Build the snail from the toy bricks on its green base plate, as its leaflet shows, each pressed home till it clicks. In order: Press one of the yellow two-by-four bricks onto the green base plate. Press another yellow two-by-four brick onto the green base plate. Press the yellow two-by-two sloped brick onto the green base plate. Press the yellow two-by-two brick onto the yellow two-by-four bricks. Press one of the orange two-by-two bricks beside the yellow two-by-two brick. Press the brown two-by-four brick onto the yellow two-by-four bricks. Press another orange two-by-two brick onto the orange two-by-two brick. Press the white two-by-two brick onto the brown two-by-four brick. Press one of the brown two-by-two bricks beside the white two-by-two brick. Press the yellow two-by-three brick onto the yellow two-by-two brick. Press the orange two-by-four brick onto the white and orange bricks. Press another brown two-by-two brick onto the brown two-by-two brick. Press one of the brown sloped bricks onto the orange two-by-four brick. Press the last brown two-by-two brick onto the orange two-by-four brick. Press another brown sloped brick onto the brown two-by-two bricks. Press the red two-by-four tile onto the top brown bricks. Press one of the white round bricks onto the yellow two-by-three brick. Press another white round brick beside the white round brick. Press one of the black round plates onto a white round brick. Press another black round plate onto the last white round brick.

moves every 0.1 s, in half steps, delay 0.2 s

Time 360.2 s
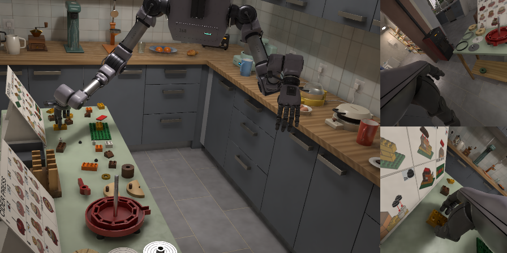C524 R359718710500600500460500592038t515522624i523575625m505575625r489540566l473537559e420644746 L599640594500600500518500598096t515512623i526395624m505394625r484394622l460398603e604633688

Rm500503501
hold
hold
R501502503t500502500i500499500m500499500
R500504504t500505500i500496500m500496500
hold
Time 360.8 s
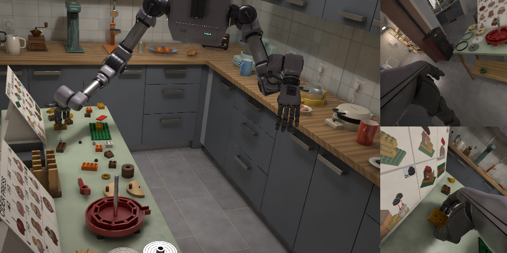C524 R358719710500600500460500592043t515518624i523576625m505576625r489540566l473537560e421644745 L599640594500600500518500598096t515512623i526395624m505394625r484394622l460398603e604633688

Ri500496500m500496500
Rt500503500i500496500m500496500
Ri500496500m500496500
Rt500503500i500496500m500496500
Rt500503500i500496500m500496500
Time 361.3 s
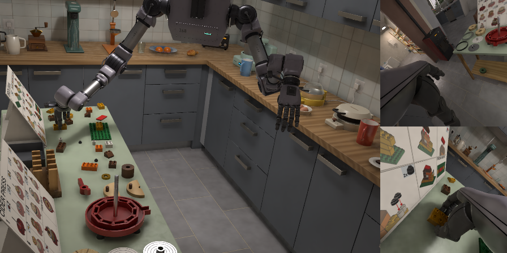C524 R358720711500600500460500592032t515524624i523570625m505570625r489540566l473537560e421644745 L599640594500600500518500598096t515512623i526395624m505394625r484394622l460398603e604633688

R500496500t500499500i500501500m500501500
R502476501500494500500t501514497i500494499m500494498r500500499l500500499
R504456500500484500500t503530490i499486496m500487495r500500497l500500497
R516452500500472500500t504540483i498480493m500481492
R529460498500464500500i498480493r500500497
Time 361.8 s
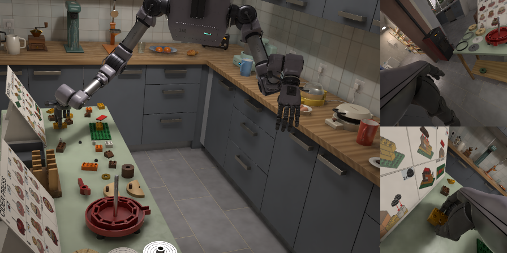C524 R359716711500600500457500590027t515526624i522568625m505568625r489540566l473537559e420644747 L599640594500600500518500598096t515512623i526395624m505394625r484394622l460398603e604633688

R540474497501462498500t504538483i498478492m500479491r500500497l500500498
R547484494501462498500t505538483l500500498
R552494492500462500500r500500497l500500498
R554500493500462500500i498479493r500501497l500500498
R556502494500462500500
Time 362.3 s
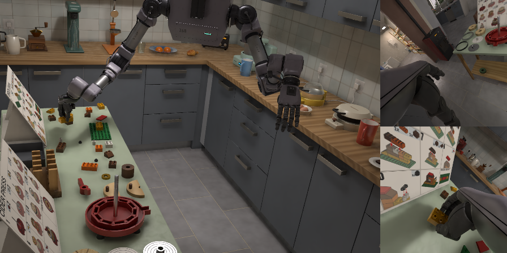C524 R368708710500600500431500572025t514527624i522567625m505567625r489540561l473538555e423646762 L599640594500600500518500598096t515512623i526395624m505394625r484394622l460398603e604633688

R554502493500462500500r500501497l500501498
R552502492498462499500
R554502493499462497500
R553502495500462500500t506539482r500501499l500501498
R556500494500460500500
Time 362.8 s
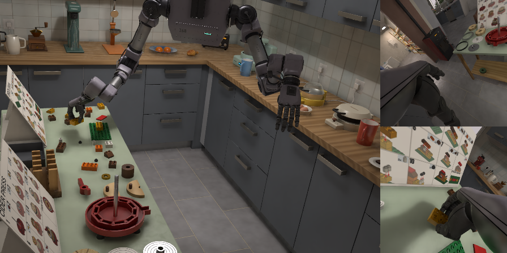C524 R382708708500600500410500544025t514527624i522567625m505567625r488541557l473538553e433650772 L599640594500600500518500598096t515512623i526395624m505394625r484394622l460398603e604633688

R553500495500462500500
R551500494498462499500
R551500494498462499500
R550500493500462500500
R552500492500462500500
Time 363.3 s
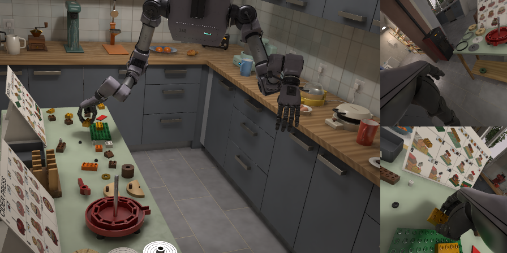C524 R396708706500600500401500510025t515527624i522567625m505567625r488542556l472539551e445652781 L599640594500600500518500598096t515512623i526395624m505394625r484394622l460398603e604633688

R551502494498464499500
R546506496498466499500
R537508495500472500500
R522510498500484500500
R509510500
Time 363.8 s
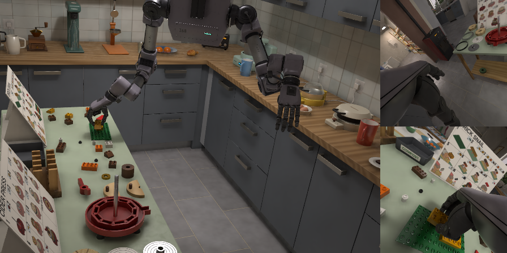C524 R409709704500600500403500477025t515527624i522567625m505567625r488542556l472539551e457652787 L599640594500600500518500598096t515512623i526395624m505394625r484394622l460398603e604633688

R500508500
hold
hold
R500500500
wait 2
R502512501500496500500
R504524502500492500500
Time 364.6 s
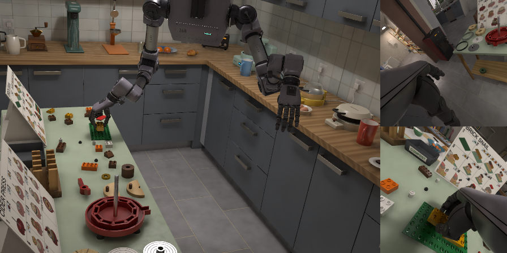C524 R411711704500600500404500473025t515527624i522567625m505567625r488542556l472539551e460652788 L599640594500600500518500598096t515512623i526395624m505394625r484394622l460398603e604633688

R503528504
R501522503
R499516502
R499510502
R500506500
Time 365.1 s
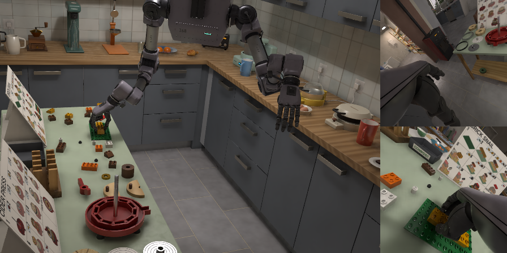C524 R411716704500600500405500470025t515527624i522567625m505567625r488542556l472539551e460652789 L599640594500600500518500598096t515512623i526395624m505394625r484394622l460398603e604633688

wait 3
R500502500
hold
hold
R501512498t507539482r500501500l500501500
R501520498
R502526501
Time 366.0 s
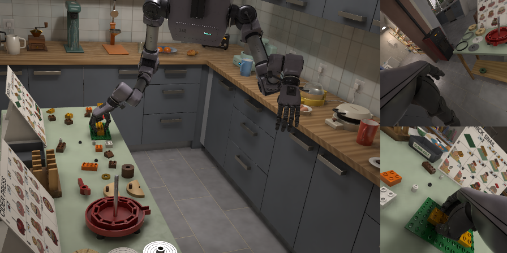C524 R411717705500600500405500470025t515527624i522567625m505567625r488542556l472539551e460652788 L599640594500600500518500598096t515512623i526395624m505394625r484394622l460398603e604633688

R501530503t505539482m500481492
R504528502
R504528502
hold
R504526502
R504514505
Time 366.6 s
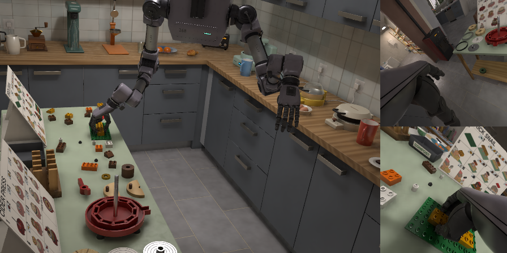C524 R411718704500600500405500470025t514525624i522566625m505565624r488543556l472540551e460652788 L598640594500600500518500598096t515512623i526395624m505394625r484394622l460398603e604633688

R504504505
R504502502
hold
hold
R502502501t504531489i499485495m500486494
Rt501511498i500495499m500495499
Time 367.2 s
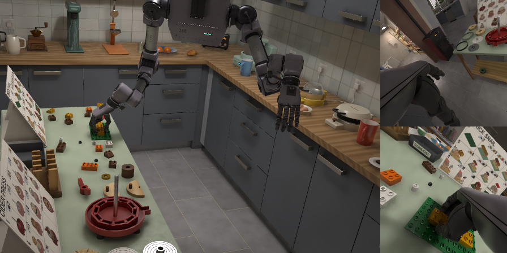C524 R411718704499600500405499470025t515526624i522566625m505566624r488543556l472540551e460652788 L599640594500600500518500598096t515512623i526395624m505394625r484394622l460398603e604633688

Rt500499500i500501500m500501500
hold
R502502501i500501500
Rt500500499m500501500
Rt500498500i500502500m500502500
Rt500493500i501507500m500507500r500499503l500499502
Rt500490501i501512500m500511500r500498506l501498505
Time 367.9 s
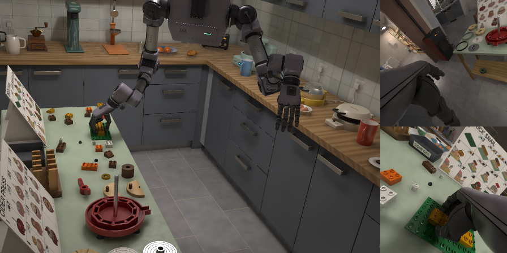C524 R411718705500600500405500470030t515523623i522569625m505569625r488543556l472540551e460652788 L599640594500600500518500598096t515512623i526395624m505394625r484394622l460398603e604633688

Rt500493500i501509500m500508500r500497507l501498506
Rt500497500i500504500r500498506l500499505
Rr500499504l500500504
R498482499500496500500i500499500r500500503
R494454499500490500500
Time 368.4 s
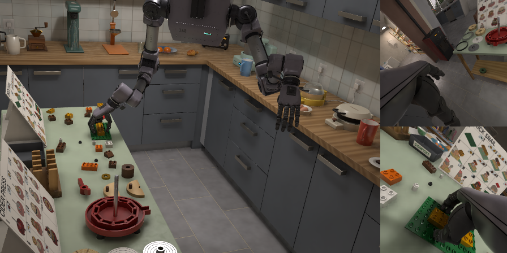C524 R411718705500600500405500470049t514515624i523579625m505579625r489540564l473538557e460652788 L599640594500600500518500598096t515512623i526395624m505394625r484394622l460398603e604633688

R472446494500480500500
R444462485501470498500
R431476480500466500500
R439488482500472500500
R462498490500482500500
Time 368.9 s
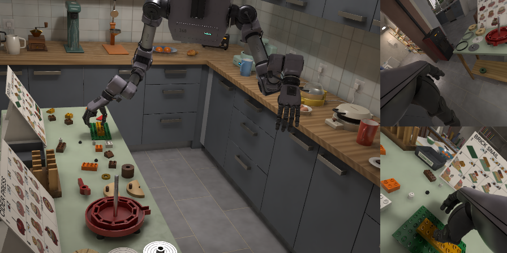C524 R403709702500600500411500454048t514515624i523579625m505578625r489540566l473538559e450649792 L599640594500600500518500598096t515512623i526395624m505394625r484394622l460398603e604633688

R482498495
hold
R500500500500500500500
hold
hold
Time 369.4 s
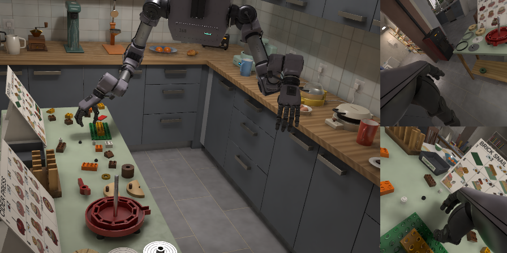C524 R396708701500600500417500445048t514515624i523579625m505578625r489540566l473538559e437645793 L599640594500600500518500598096t515512623i526395624m505394625r484394622l460398603e604633688

B497497495
B490491480
B480484461
B470479446
B465475438
R501502503 B466476439
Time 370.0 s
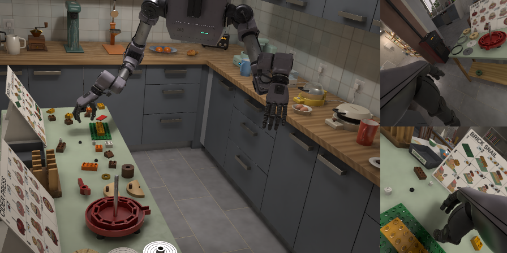C524 R389708716500600500413500451048t514515624i523579625m505579625r489540566l473538559e437645801 L583640595500600500525500597096t515512623i526395624m505394625r484394622l460398603e598632688

B471479446
B480485462
B490492481
hold
hold
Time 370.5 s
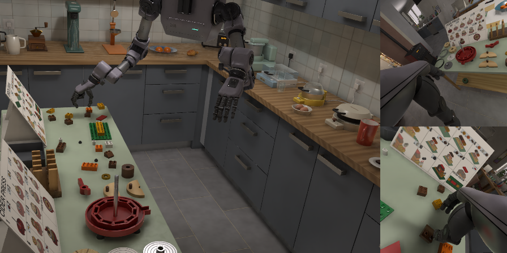C524 R376708758500600500405500468048t514515624i523579625m505578625r489540566l473538559e439645835 L544640603500600500542500591096t515512623i526395624m505394625r484394622l460398603e574633692

hold
hold
hold
hold
R477496501500486500500
R452492501500472500500
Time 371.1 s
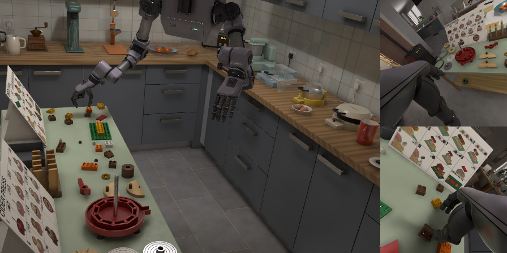C524 R376708758500600500405500468048t514515624i523579625m505578625r489540566l473538559e440646836 L545640603500600500542500591096t515512623i526395624m505394625r484394622l460398603e574633692

R436490501500466500500
R436494501500464500500
R436498501500464500500
R435500503500464500500
R432500502498464500500
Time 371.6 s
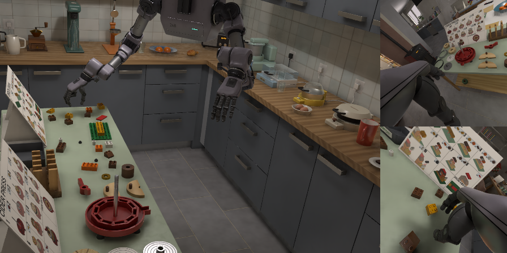C524 R365707758500600501415500447048t514515624i523579625m505579625r489540566l473538559e425638840 L545640603500600500542500591096t515512623i526395624m505394625r484394622l460398603e574633692

R434500502498464500500
R432498500500464500500
R435496498500466500500
R435498498500464500500
R438502501500464500500
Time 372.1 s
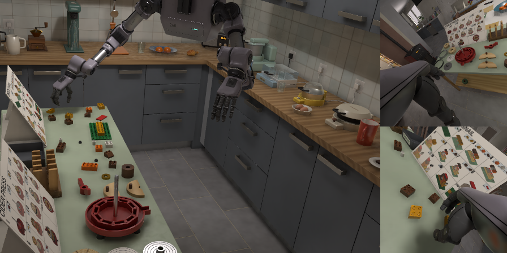C524 R348707758500600501437501423048t514515624i523579625m505578625r489540566l473538559e408629838 L544640603500600500542500591096t515512623i526395624m505394625r484394622l460398603e574633692

R449506500500470500500
R461510499500478500500
R480510499500488500500
hold
R502504500
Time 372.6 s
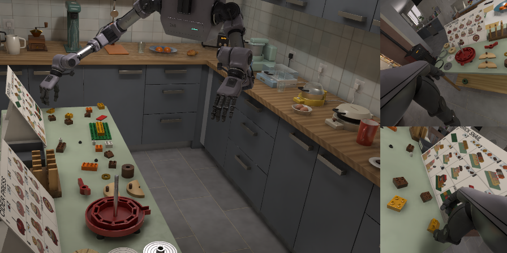C524 R333708758500600500460500408048t514515624i523579625m505578625r489540566l473538559e398626828 L544640603500600500542500591096t515512623i526395624m505394625r484394622l460398603e574633692

R502502500
hold
hold
R504522501t501502500i500498500m500499500
R508544502500502500500t501504500
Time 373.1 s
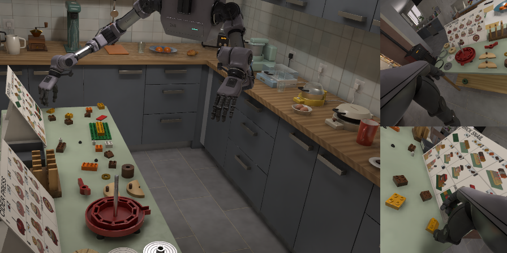C524 R333709758500600500462500408048t514515624i523579625m505578625r489540566l473538559e398626827 L545640603500600500542500591096t515512623i526395624m505394625r484394622l460398603e574633692

R508552502t501515498i499493499m500494499r500500498l500500499
R502544500t500501500i500499500m500498500r500500501l500499500
R500526500t500509499i500495499m500495499r500500499l500500499
R502512500t500493502i500502501m500502501r500500501l500500501
R500504502t500495501
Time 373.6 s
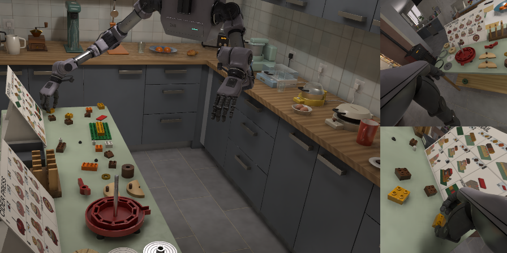C524 R334718759500600500461500408035t515524623i523574625m505575624r489540565l473538559e401632822 L545640603500600500542500591096t515512623i526395624m505394625r484394622l460398603e574633692

hold
Ri500501500
hold
Rt500503500i500497500m500498500
R499502498t500506500i499494500m500495500
hold
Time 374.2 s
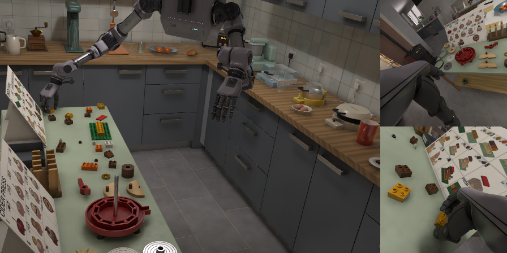C524 R334719759500600500461500408043t515518624i523576626m505576625r489540566l473538560e401633820 L545640603500600500542500591096t515512623i526395624m505394625r484394622l460398603e574633692

R499502498t500505500i499494500m500495500
Rt500504500i499494500m500495500
Rt500504500i499494500m500495500
Rt500499500i500499500m500495500
Rt500502499i500497499m500499499
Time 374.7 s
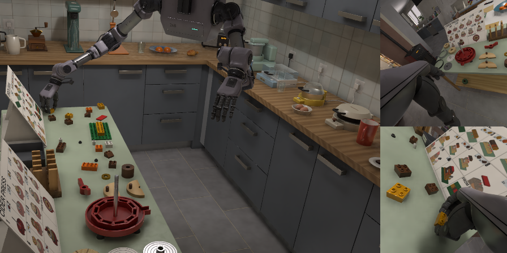C524 R333720758500600500461500408029t515524625i522568626m505569625r489540566l473538560e401633819 L545640603500600500542500591096t515512623i526395624m505394625r484394622l460398603e574633692

Rt501518495i499490497m500493497r500500499l500500499
R500496500t503534488i499483494m500487494r500500497l500500497
R500480498500494500500t505542482i498478492m500482492
R500460498500486500500r500500497
R504452501500476500500i498477492m500481492r500500497l500500498
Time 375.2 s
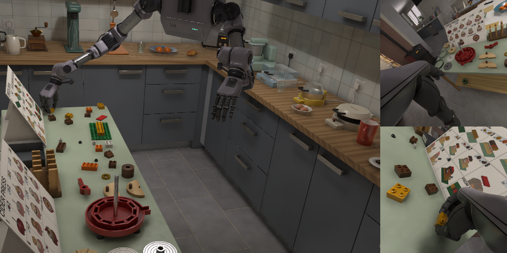C524 R334719758500600500461500408026t514526624i522566625m505567625r489540564l473538558e401633820 L545640603500600500542500591096t515512623i526395624m505394625r484394622l460398603e574633692

R512454503500468500500l500500498
R525466506500466500500r500500497l500500498
R535476509498464500500r500501497l500500498
R542488513499464498500
R540494512500468498500t507540482r500501497l500501498
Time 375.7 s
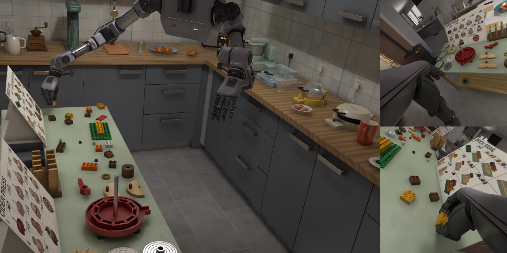C524 R337709759499600500485500401025t514526624i522566626m505567625r489540560l473538555e396625827 L544640603500600500542500591096t515512623i526395624m505394625r484394622l460398603e574633692

R527498507500482498500
hold
R500500500500498500500i498477491r500501499l500501498
hold
hold
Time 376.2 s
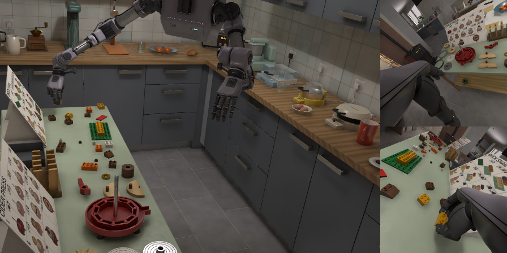C524 R344707761500600500503500400025t514526624i522566626m505567625r488541556l473539553e395620831 L545640603500600500542500591096t515512623i526395624m505394625r484394622l460398603e574633692

B500500501
B501502508
B501505520
B502509536
B502512550
B503514560
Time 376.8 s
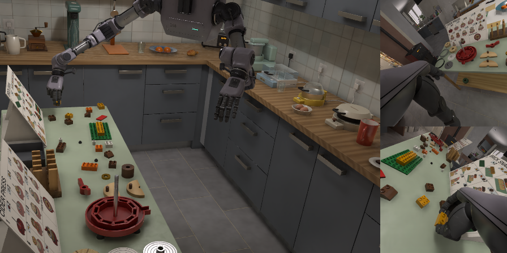C524 R345707756499600500506500400025t514526624i522566626m505567625r488542556l472540551e394620827 L549640603500600500540500592096t515512623i526395624m505394625r484394622l460398603e577633693

B503516568
B503517575
B503518577
B503517574
B503516570
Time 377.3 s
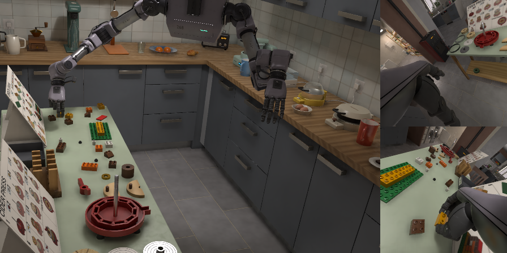C524 R361707715500600500528500404025t514526624i522566626m505567625r488542556l472540551e393621796 L595640612500600500519500598096t515512623i526395624m505394625r484394622l460398603e601633706

B503514562
B502512551
R499500502 B502509539
B501506525
B500502510
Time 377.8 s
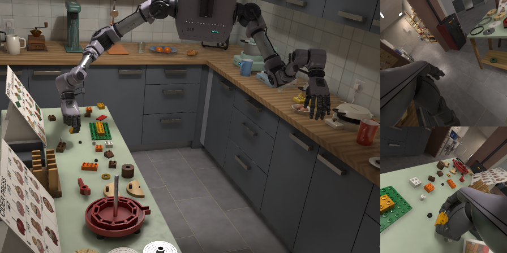C524 R388708677499600500550500413025t514526624i522566626m505567625r488542556l472540551e400621763 L640640633500600500495500600096t515512623i526395624m505394625r484394622l460398603e624633725

hold
Rt508540482r500501500l500501500
hold
hold
hold
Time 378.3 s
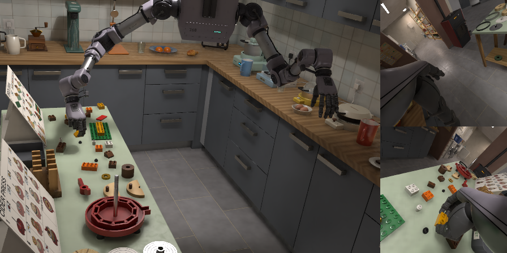C524 R394708672499600500554500416025t515526624i522566626m505567625r488543556l472540551e402620758 L647640638500600500491500600096t515512623i526395624m505394625r484394622l460398603e627633729

R509500508500486500500
R519498518500470500500
R521498524500462500500
R519500524500464500500
R520502525501464499500t504540482m500484493
